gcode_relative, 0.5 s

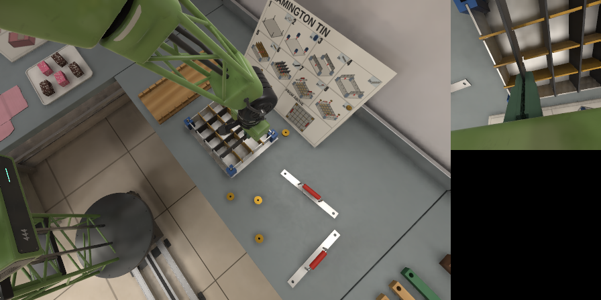R 876 -165 923, 0 0 -100, -11 99 0, 2. Base. Camera 707 -361 1556, 12 30 -95, 83 -56 -7

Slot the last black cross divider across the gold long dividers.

G91 G1 X0.0 Y-0.1 Z-14.1 A0.0 B0.0 C0.0 S0.0
